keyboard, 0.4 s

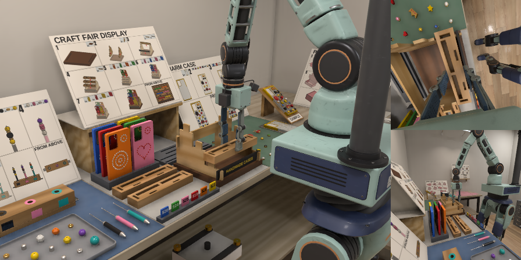R 114 470 1185, 0 100 0, 74 0 -68, 44. Base. Camera 575, 0 34 94, 100 0 0

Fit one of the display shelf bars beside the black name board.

> f20 x10
